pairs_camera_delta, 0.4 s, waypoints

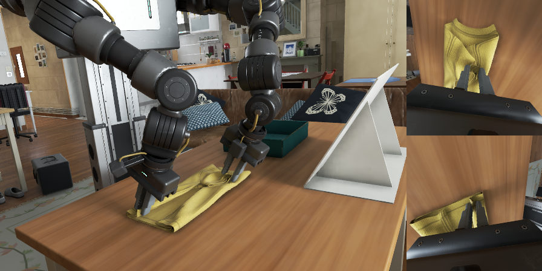R -134 158 702, -30 82 49, -75 -52 41, 11. L 71 99 836, -33 80 51, 73 55 -39, 21. Base. Camera 338, -8 -97 -24

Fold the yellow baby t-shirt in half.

R: position x=+10 y=-12 z=-12 rotation rx=-3.2 ry=+1.1 rz=-4.5 grip=+12 | L: position x=+10 y=-12 z=-13 rotation rx=-3.4 ry=+1.4 rz=-4.4 grip=+1
